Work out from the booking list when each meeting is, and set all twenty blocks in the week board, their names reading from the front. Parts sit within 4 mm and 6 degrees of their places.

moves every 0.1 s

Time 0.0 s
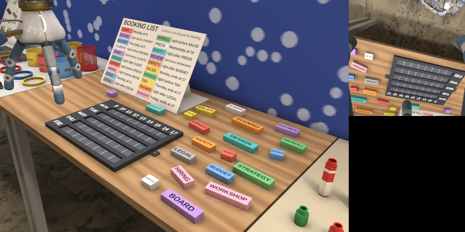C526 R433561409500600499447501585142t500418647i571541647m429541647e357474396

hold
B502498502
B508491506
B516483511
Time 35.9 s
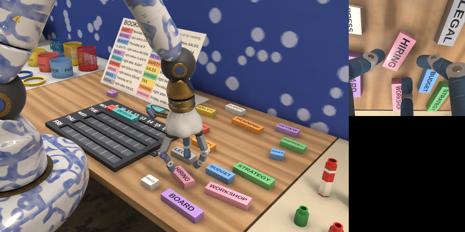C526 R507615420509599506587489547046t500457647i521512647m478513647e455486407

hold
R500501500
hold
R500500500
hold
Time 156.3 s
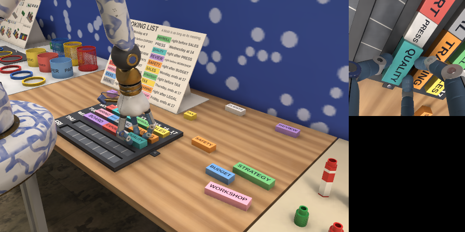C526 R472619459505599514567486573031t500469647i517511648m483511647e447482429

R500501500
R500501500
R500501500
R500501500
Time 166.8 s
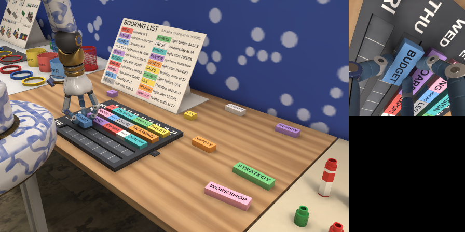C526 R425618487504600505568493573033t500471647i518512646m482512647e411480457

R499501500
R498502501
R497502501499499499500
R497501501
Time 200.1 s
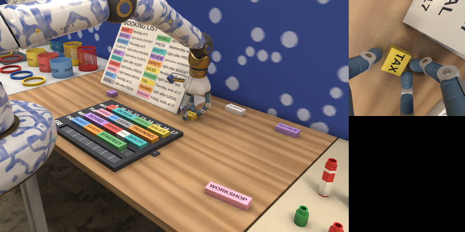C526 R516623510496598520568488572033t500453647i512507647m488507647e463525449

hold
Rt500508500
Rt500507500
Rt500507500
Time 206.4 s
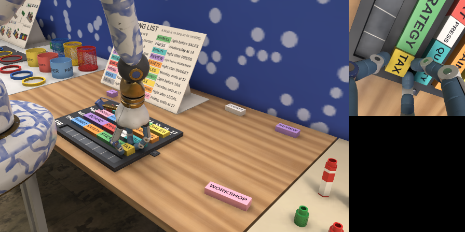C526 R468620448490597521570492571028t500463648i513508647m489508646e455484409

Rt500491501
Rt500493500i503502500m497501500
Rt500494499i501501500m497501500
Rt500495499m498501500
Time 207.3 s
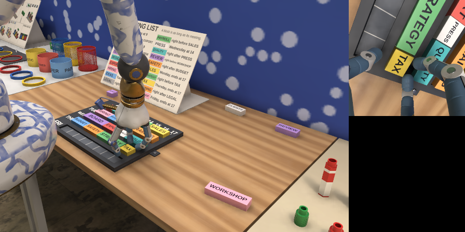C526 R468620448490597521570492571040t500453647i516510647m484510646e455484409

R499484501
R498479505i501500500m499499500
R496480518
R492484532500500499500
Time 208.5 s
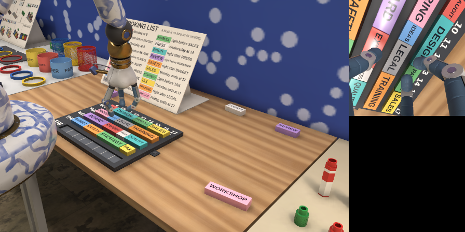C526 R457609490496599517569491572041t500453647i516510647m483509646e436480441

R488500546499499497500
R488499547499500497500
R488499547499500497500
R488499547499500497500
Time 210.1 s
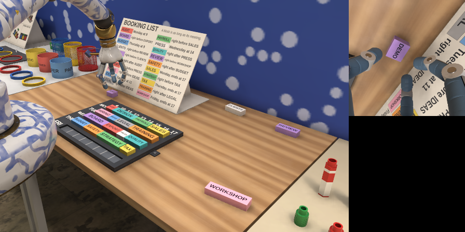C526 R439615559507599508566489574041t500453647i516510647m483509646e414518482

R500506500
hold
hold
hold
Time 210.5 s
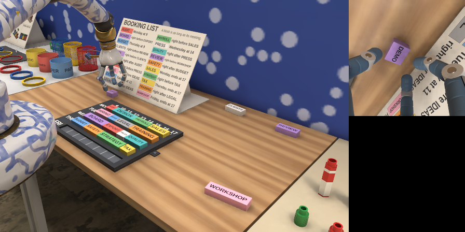C526 R439616559507599509566488574041t500453647i516510647m483509646e414519482

Ri497498500m503498500
hold
hold
Ri497498500m503499501
hold
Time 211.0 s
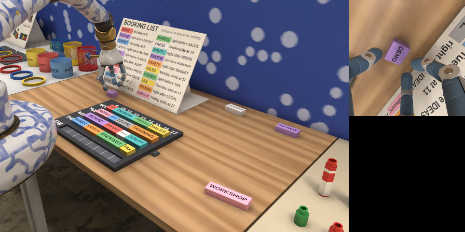C526 R439616559507599509566488574036t500453647i513508647m487508647e414519482

Rm502499500
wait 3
R500501501
R500503501
R500507501
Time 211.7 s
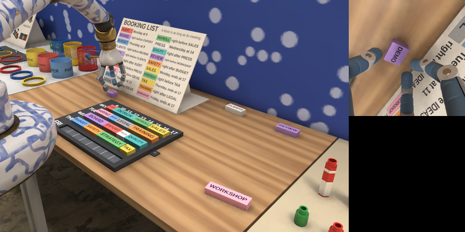C526 R439617559507599509566488574034t500453647i512507647m488507647e414519482

R500510501
R500511501
R499510501
R499508501
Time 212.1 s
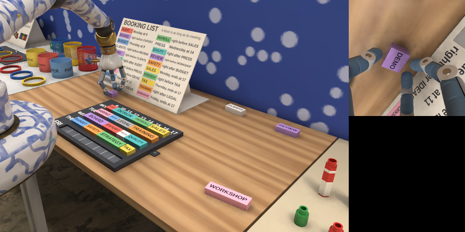C526 R438621559507599509566488574034t500453647i512507647m488507647e414523483

R500505501
R500502500
hold
hold
hold
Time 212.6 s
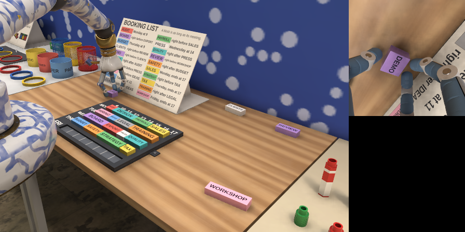C526 R438623560507599509566488574034t500453647i512507647m488507647e414524484

Rt500508500
hold
Rt500508500
Rt500508500
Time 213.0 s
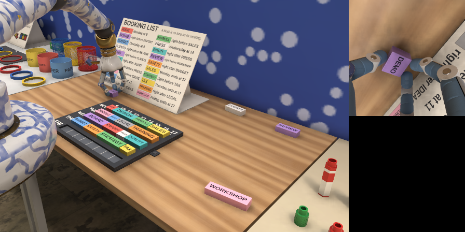C526 R438623560507599509566488574028t500461647i512507647m488507647e414524484

Rt500507500
Rt500508499
Rt500509498
Rt500510498i500498499m500498500
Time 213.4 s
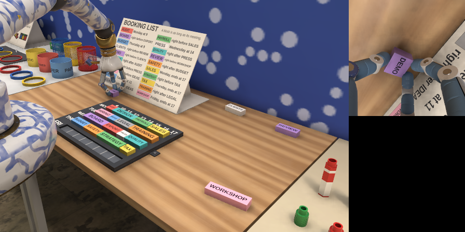C526 R438623560507599509566488574027t500465647i512508647m488508647e414524484

Rt500510497i500496498m500496499
Rt500510497i499494498m500494499
Ri498493498m501493498
Rt500510497m502493498
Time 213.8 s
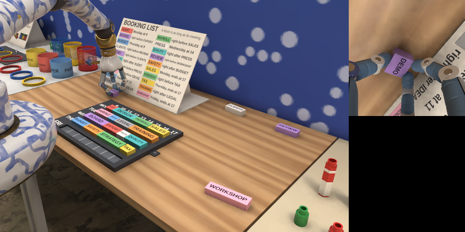C526 R438623560507599509566488574026t500467647i512509647m488509647e414524484

hold
R500496500
R500491500
R500483499
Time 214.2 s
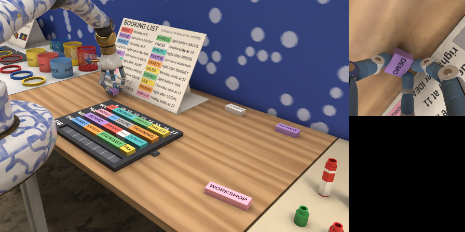C526 R438620560507599509566488574025t500467647i512509647m488508647e414523483

R500476497
R497472488499501500500
R492474476
R488481464
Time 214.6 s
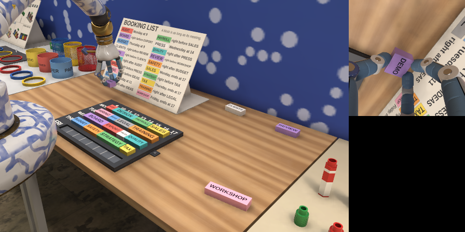C526 R437611555507599509566488574025t500467647i512509647m488508647e412510479

R486489456
R485495453498501500500
R484499453
R485500453
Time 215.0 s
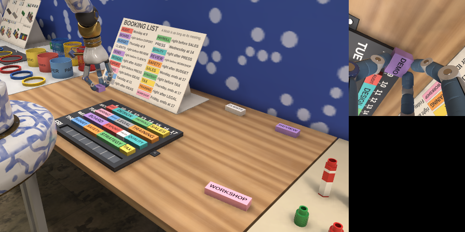C526 R430608533508599508567489574025t500467647i512509647m488508647e408493470

R485499453
R485499453498501501500
R485500453
R485500453
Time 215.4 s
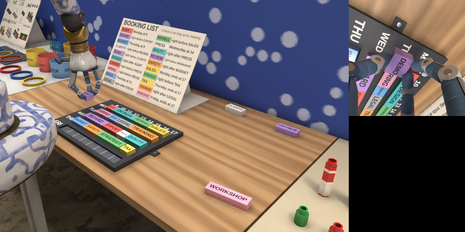C526 R424608512507599508568490573025t500467647i511508647m489508647e405482461

R484500453498500500500
R484499453
R485500453498501500500
R486504456
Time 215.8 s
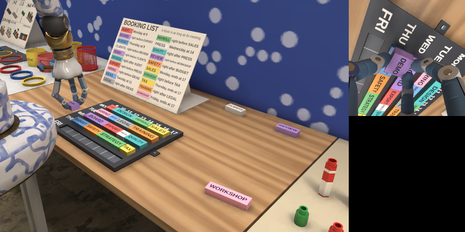C526 R417608492508600506568490573025t500467647i511508647m489508647e401474453

R488509462
R492515474
R496519486
R498517495
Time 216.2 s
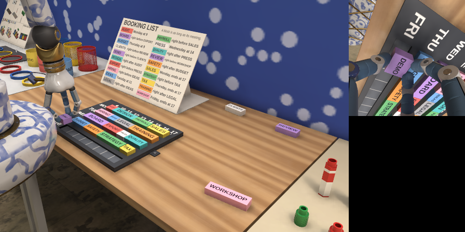C526 R414615482508600505568491573025t500467647i511508647m489508647e399475453

R500512499
R500506500
hold
hold
hold
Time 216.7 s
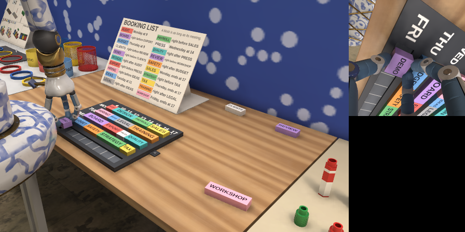C526 R414617482507600505568491573025t500467647i511508647m489508647e399477456

R500501500
R500503501
R500503501
R500503501501500501500
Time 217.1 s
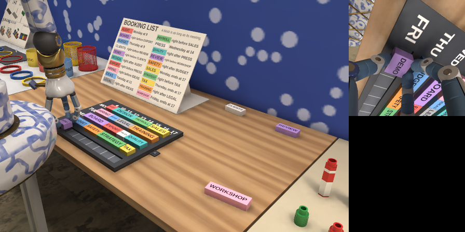C526 R414618483507600505568491573025t500467647i511508647m489508647e399478457

R500503501
R500503501
hold
hold
hold
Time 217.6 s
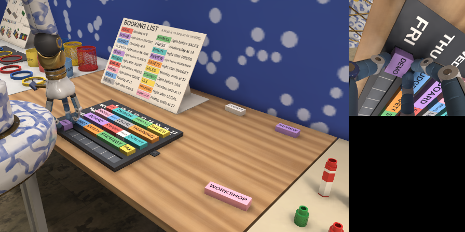C526 R414619483507600506568491573025t500467647i511508647m489508647e401479458

R500500500
hold
R500501500
hold
R500501500
R500501500
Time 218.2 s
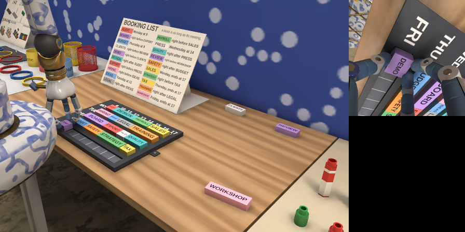C526 R414620483507600506568491573025t500467647i511508647m489508647e401479459

R500501500
R500501500
R500501500
hold
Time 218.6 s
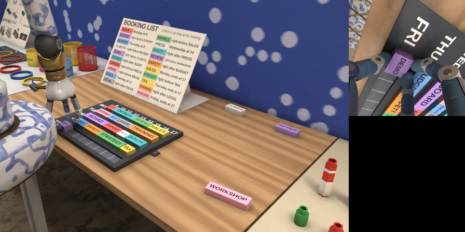C526 R414620483507600506568491573025t500467647i511508647m489508647e401479459

hold
R500500500
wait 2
Rt500493500i503502500m497502500
Rt500492501
Rt500491501
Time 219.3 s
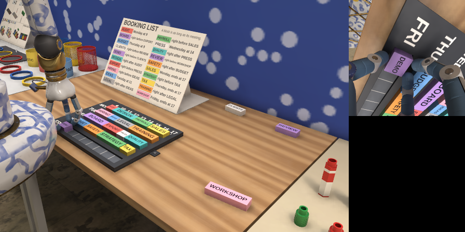C526 R414620483507600506568491573032t500461647i513510646m487509647e401480459

Rt500491500i503502500m497502500
Ri502500500m498501500
Rt500495499m499500500
hold
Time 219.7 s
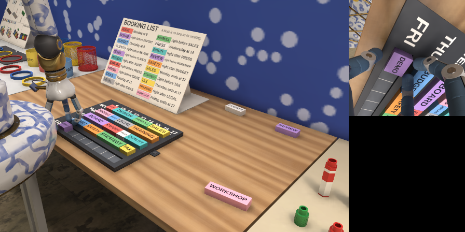C526 R414620483507600506568491573040t500453647i515510646m485510647e401480459

Rt500499500
Rm499499500
Ri501500500
Rt500501500
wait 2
R500497500
R500494500
R500490500
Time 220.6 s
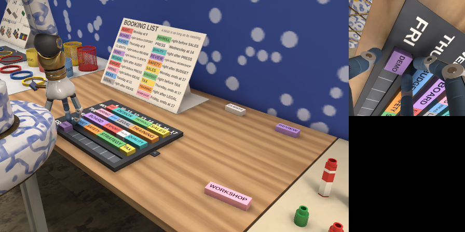C526 R414619483507600506568491573040t500453647i516510646m484509647e401479458

R500486500
R500483499
R500483499
R500487500
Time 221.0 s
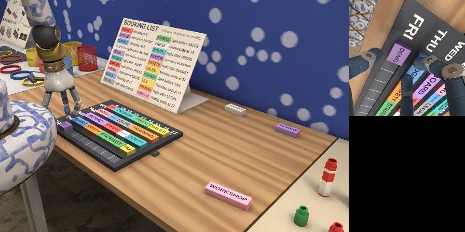C526 R414612483507600506568491573040t500453647i516510646m484509647e400474452

R500493500
R500497500
hold
hold
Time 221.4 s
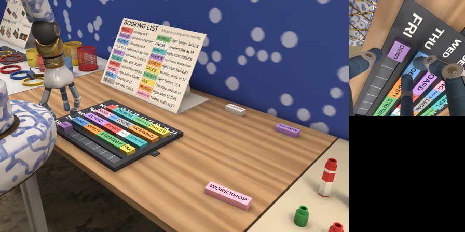C526 R414610483507600506568491573040t500453647i516510646m484509647e399472450

hold
B505498500
B514494500
B523490500
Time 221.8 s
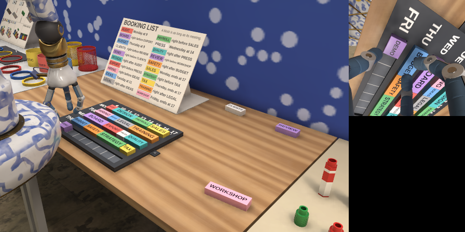C526 R417610485507600506568491573040t500453647i516510646m484509647e402473452

B531487499
B537485499
B540484499
B539484500
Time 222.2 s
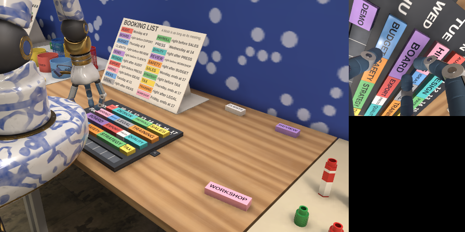C526 R433610492507600506568491573040t500453647i516510646m484509647e417473458

B537485500
B531487499
B524490499
B515494500
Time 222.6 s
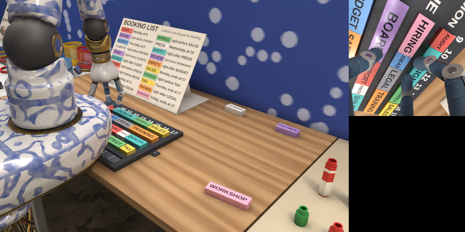C526 R446611497506600506568491572040t500453647i516510646m484509647e430473464

hold
hold
hold
hold
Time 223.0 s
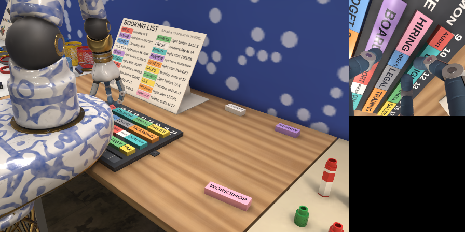C526 R446610498507600506568491573040t500453647i516510646m484509647e432473465

R504500500
R509500499
R516500498
R523499497
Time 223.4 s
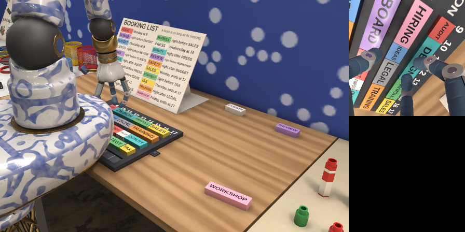C526 R451611497506600506568491573040t500453647i516510646m484509647e435473465

R532499496500501500500
R539500496
R544500496
R547500495501501499500
